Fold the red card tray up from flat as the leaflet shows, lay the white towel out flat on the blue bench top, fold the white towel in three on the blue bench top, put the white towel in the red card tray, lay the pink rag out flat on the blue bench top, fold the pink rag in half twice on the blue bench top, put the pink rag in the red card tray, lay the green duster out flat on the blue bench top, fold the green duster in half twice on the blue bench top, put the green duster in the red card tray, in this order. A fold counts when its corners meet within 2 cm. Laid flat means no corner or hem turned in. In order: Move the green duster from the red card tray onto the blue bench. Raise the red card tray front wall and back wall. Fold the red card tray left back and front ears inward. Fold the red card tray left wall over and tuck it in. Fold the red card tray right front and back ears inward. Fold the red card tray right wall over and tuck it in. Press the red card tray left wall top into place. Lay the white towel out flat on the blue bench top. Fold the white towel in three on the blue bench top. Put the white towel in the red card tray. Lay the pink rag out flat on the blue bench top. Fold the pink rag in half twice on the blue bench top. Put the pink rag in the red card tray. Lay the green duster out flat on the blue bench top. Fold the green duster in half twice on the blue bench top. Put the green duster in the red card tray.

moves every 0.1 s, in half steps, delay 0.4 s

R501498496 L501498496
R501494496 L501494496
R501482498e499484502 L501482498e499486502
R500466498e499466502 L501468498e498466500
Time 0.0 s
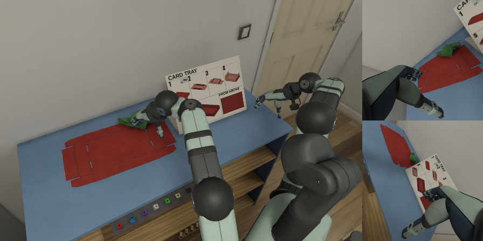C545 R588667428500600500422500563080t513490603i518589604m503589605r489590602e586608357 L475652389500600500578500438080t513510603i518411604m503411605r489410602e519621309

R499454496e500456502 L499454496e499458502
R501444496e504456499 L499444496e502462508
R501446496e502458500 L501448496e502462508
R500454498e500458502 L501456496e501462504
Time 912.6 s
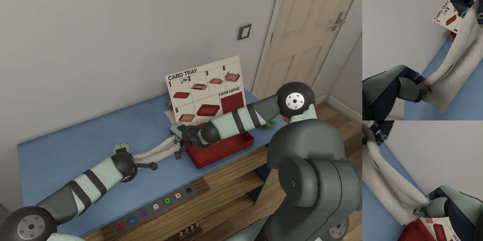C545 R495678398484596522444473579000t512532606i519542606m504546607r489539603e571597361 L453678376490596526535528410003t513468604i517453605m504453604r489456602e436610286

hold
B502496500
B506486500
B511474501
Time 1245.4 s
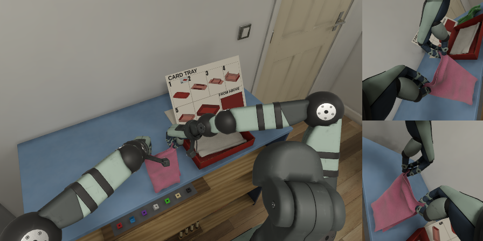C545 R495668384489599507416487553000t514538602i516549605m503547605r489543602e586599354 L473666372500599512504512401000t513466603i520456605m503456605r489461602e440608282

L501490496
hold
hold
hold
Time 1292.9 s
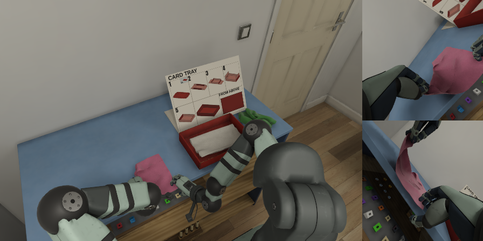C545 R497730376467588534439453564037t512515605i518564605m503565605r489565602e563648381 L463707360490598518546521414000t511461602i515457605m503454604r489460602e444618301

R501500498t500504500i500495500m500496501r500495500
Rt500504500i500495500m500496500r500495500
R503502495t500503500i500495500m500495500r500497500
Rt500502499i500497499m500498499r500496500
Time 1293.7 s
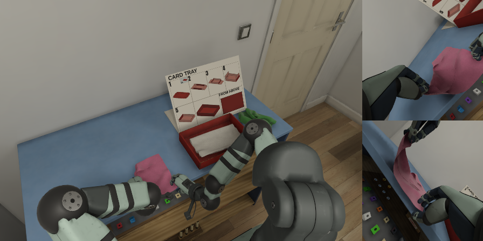C545 R496729377467588533439453564022t513524604i518557606m503559606r489555602e564648381 L463707360490598518546521414000t511461602i515457605m503454604r489460602e444618301

Rt500499501i500497500m500498500r500499500
R503504495t500499501i500498500m500495500
R504502491t499498501i499500500r500498500
R506500490t499501501m500495500r500497500
R504498491t500504499i500495499m500498499r500496500
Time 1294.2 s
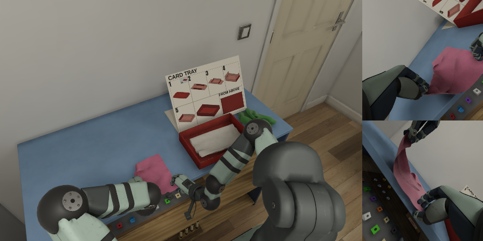C545 R496729377467588533439453564013t513530603i518555605m503557605r489552602e564648381 L463707360490598518546521414000t511461602i515457605m503454604r489460602e444618301

R504498491t501510497i500492498m500496498
R504498491t502516494i500488497m500495498r500498500
hold
R501498496r500499500
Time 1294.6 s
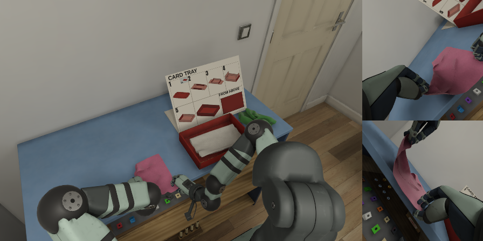C545 R496728376468588533439453564014t513528605i517555605m503555606r489550602e566650382 L463707360490598518546521414000t511461602i515457605m503454604r489460602e444618301

Ri500493498m501497499r500499500
Rt501508497
Ri500492497r500499500
Rt500509496m500497499r500499500
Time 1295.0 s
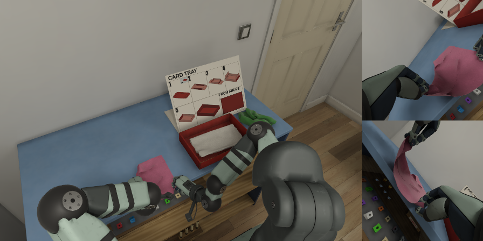C545 R497728375468589533439454564000t514537602i517549604m503552604r489548602e568652382 L463707360490598518546521414000t511461602i515457605m503454604r489460602e444618301

R501498498
R501496498r500499500
R500494498
hold
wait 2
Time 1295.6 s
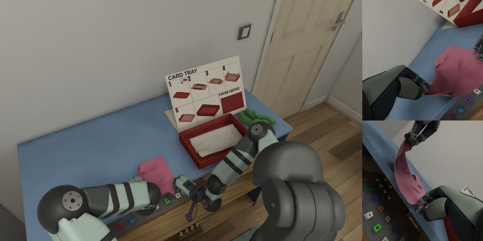C545 R497728375468589533439454564000t514538602i518548604m504551604r489546602e569652383 L463707360490598518546521414000t511461602i515457605m503454604r489460602e444618301

Re493500498
Re480496495
Re467488492
Re460480487
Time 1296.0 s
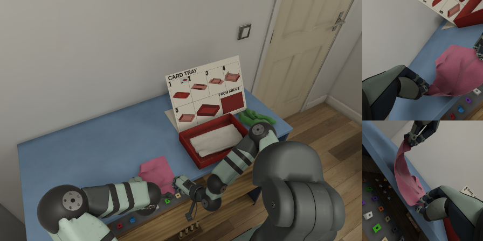C545 R497727375468589533439454564000t514538602i518548604m504550604r489546602e569653383 L463707360490598518546521414000t511461602i515457605m503454604r489460602e444618301

Re457478484
R501498496e452476481
Re449472476
Re443466469
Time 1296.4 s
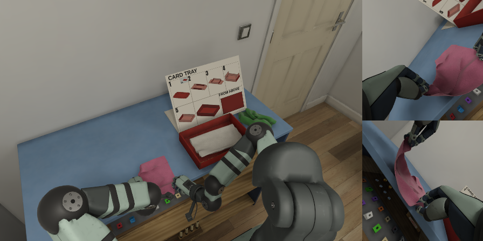C545 R497727375468589533439454564000t513538602i518548604m504550604r489546602e564651381 L463707360490598518546521414000t511461602i515457605m503454604r489460602e444618301

Re439464462
Re437462454
R501490498500502498500e455458462 L501496496
R503476497497502495500 L500490494500496500500
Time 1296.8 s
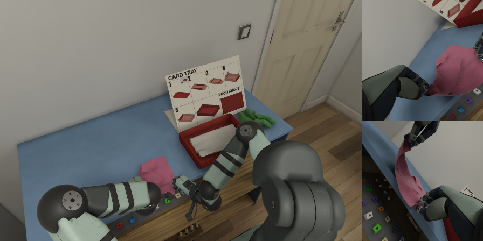C545 R497727375468589533439454564000t513538602i518548604m504550604r489546602e553645376 L463707360490598518546521414000t511461602i515457605m503454604r489460602e444617301

R505470497495504495500 L500488494500494500500
R505468495495504495500 L500488494500494500500
R501468496495504495500 L498486492500494500500
R499468496495502495500 L498486492500494500500
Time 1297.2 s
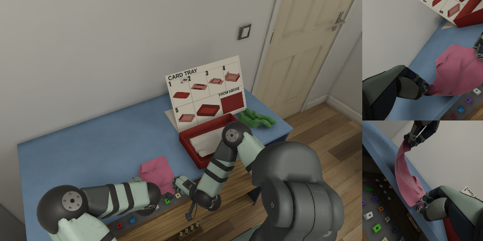C545 R496726375469589532438455565000t513538601i518547604m504550604r489546602e544636369 L462706360490598518546521414000t511461602i515457605m503454604r489460602e444617301

R503458495494504493500 L496478491500492500500
R507442494492506494500 L495468487498490500500
R509434494492506494500 L494460483498488499500
R509434494492506494500 L491454482498488499500
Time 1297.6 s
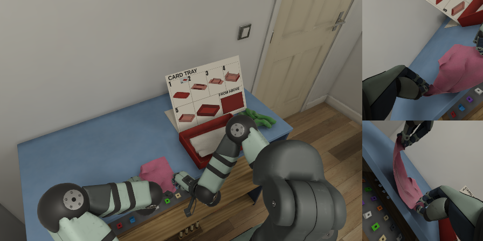C545 R497719375473592529439460568000t513539601i518547604m504550604r489546602e548628368 L462704358489598518550521416000t511461602i515457605m503454604r489460602e446614300

R509436496492506494500 L491454482498488499500e499480465
R508432498492506494500 L493456481498488499500
R508436498492506492500 L494458483498488499500
R509440496492506494500 L496456484497486497500e523466467
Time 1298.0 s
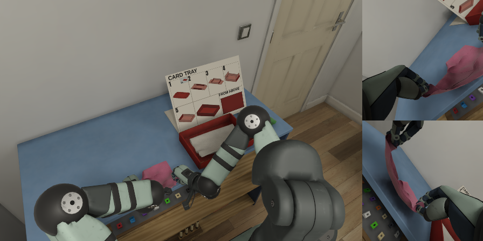C545 R498707374479594525439467573000t513539601i518547604m504550604r489546602e556615364 L460697356489598516557519420000t511461602i515457605m503454604r489460602e447608295

R510444491493506496500 L496456484495486497500
R512442491492506494500 L496456484495488497500
R511442493492506494500 L496456484497488497500
R507442496493506496500 L494456485497488497500
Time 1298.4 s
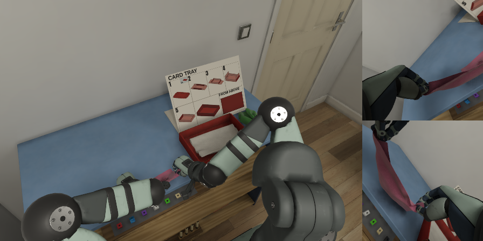C545 R500693374485597520441475577000t513539601i518547604m504550604r489546602e567606360 L458687352489599513565517426000t511461602i515457605m503454604r489460602e449602287

R507450496495506495500 L496460484498490499500
R509460494495504497500 L499466488498492499500
R509468494498502499500e516496496 L501470489498494499500
R507470494498502499500 L502470491498494499500
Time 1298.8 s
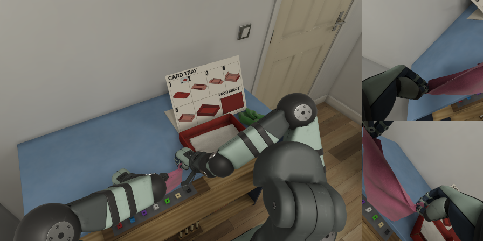C545 R502681372490598515444482581000t513539601i518547604m504550604r489546602e575600356 L457678349491599509572513432000t512461602i515457605m503454604r489460602e452598280

R507472494497504497500 L500472492498494499500
R504470493498504499500 L500472492498494499500
R502478493 L500480492498496499500
R503490497
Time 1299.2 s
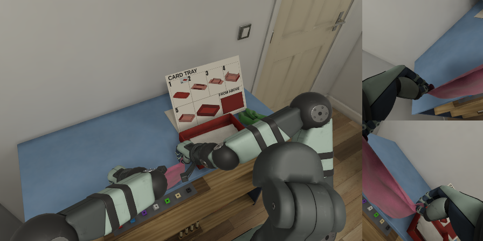C545 R503672371492599512446485583000t513539601i518547604m504550604r489546602e579598353 L457671346492599507576511436000t512461602i515457605m503455604r489460602e454596276

L500498498
hold
hold
hold
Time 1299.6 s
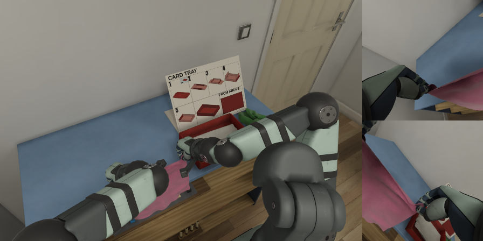C545 R504667369493599510447487584000t513539601i518547604m504550604r489546602e580596351 L457666345493600505578509438000t512461602i515457605m503455604r489460602e455594274

hold
hold
hold
hold
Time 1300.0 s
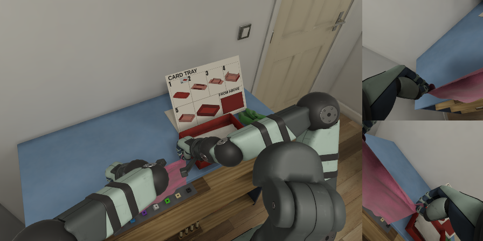C545 R504667370493599510447487584000t513539601i518547604m504550604r489546602e580596351 L457666345493600505578509438000t512461602i515457605m503455604r489460602e455594274

hold
hold
hold
hold
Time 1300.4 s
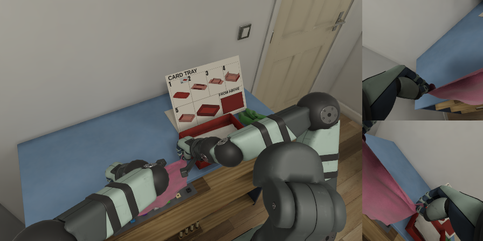C545 R504667370493599510447487584000t513539601i518547604m504550604r489546602e580596351 L457666345493600505578509438000t512461602i515457605m503455604r489460602e455594274

hold
hold
hold
hold
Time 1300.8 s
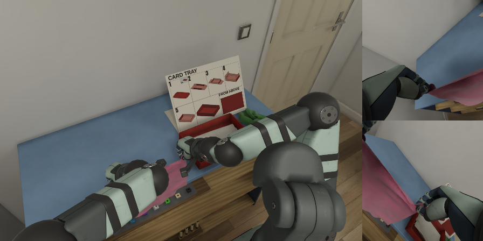C545 R504667370493599510447487584000t513539601i518547604m504550604r489546602e580596351 L457666345493600505578509438000t512461602i515457605m503455604r489460602e455594274

hold
hold
hold
hold
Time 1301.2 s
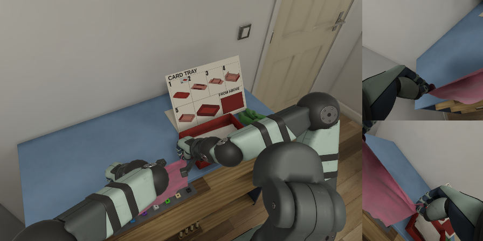C545 R504667370493599510447487584000t513539601i518547604m504550604r489546602e580596351 L457666345493600505578509438000t512461602i515457605m503455604r489460602e455594274

hold
hold
hold
hold
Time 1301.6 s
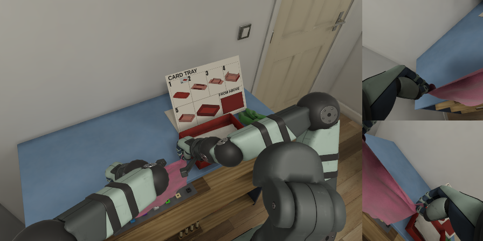C545 R504667370493599510447487584000t513539601i518547604m504550604r489546602e580596351 L457666345493600505578509438000t512461602i515457605m503455604r489460602e455594274

hold
hold
hold
hold
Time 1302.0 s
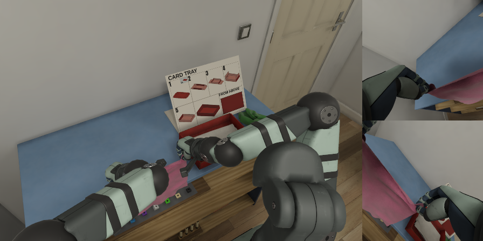C545 R504667370493599510447487584000t513539601i518547604m504550604r489546602e580596351 L457666345493600505578509438000t512461602i515457605m503455604r489460602e455594274

R500516502 L502514500
R499534504 L502530501502502501500
R500542506 L502536501503504503500
R501540504 L502536501503504503500
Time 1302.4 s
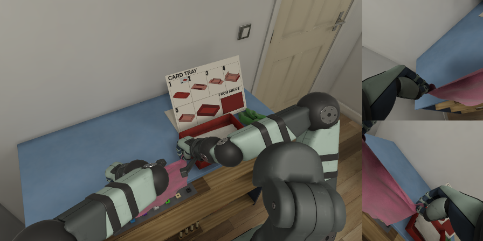C545 R504667370493599510447487584000t513539601i518547604m504550604r489546602e580596351 L457666345493600505578509438000t512461602i515457605m503455604r489460602e455594274

R501536504 L504536501
R498534507 L505532503502504501500
R493526514500500498500 L496524516500506502500
R487516522 L486516526500506500500
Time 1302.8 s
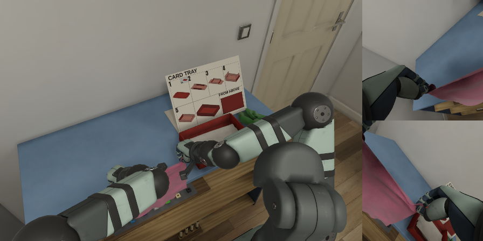C545 R503674371493599511448487584000t513539601i518547604m504550604r489546602e577599354 L457672346492599507577511437000t512461602i515457605m503455604r489460602e454596277

R484512527 L483512531500506500500
R485510529 L483510531500506500500
R488510528498500500500 L487508530500506498500
R489510530 L484510527498506499500
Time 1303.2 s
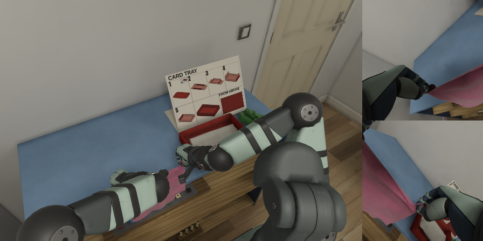C545 R502680373494599510448488584000t513539601i518547604m504550604r489546602e573601357 L456678349491599507575512435000t512461602i515457605m503455604r489460602e453598282

R485512533500500498500e491524521 L481510532m500503499
R484514535500500498500 L480512534
R481516538 L479514538
R479514540 L479516540500500498500
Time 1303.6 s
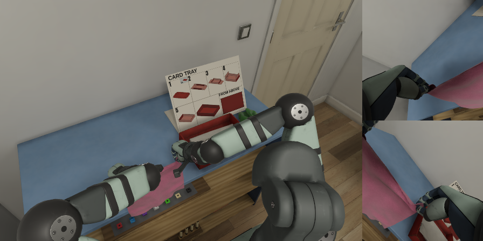C545 R498683380494599509448489584000t513539601i518547604m504550604r489546602e572605360 L453681356492599507572510432000t512461602i515457605m503455604r489460602e450601285

R481514540500500500500 L481516540
R483516537498500500500 L481516538
R486516534 L484514533500500500500
R487514530500500500500 L486514528e492522527
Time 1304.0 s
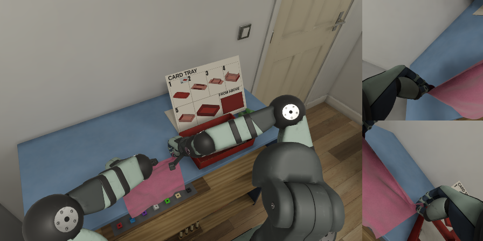C545 R494686388495600508447490585000t513539601i518547604m504550604r489546602e568609364 L448684364493600506572510431000t512461602i515457605m503455604r489460602e449605291

R488514526 L487516524
R485514524500500498500 L487516524500500498500
R486516526 L488514526
R486516526 L486514526
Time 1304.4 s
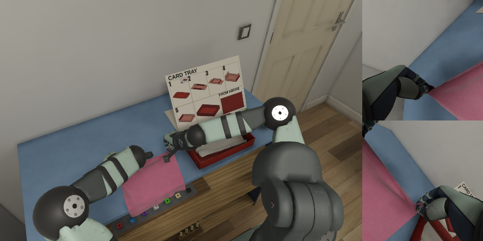C545 R490690397495600507447491585000t513539601i518547604m504550604r489546602e565614367 L444688373494600506572508431000t512461602i515457605m503455604r489460602e448609297

R488516526 L486516526
R488514526498500500500 L486514526500500500500
R488516526 L485514524
R488516526 L485516524500500498500
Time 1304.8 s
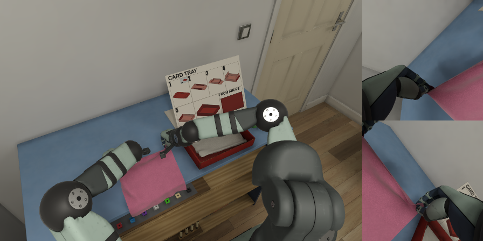C545 R486694403496600507447492585000t513539601i518547604m504550604r489546602e561617368 L440691379495600505572507431000t512461602i515457605m503455604r489460602e448613301

R486514526500500500500 L484516525
R486512526 L484516525
R488514526 L486514526500500500500
R489514523500500498500 L488514526
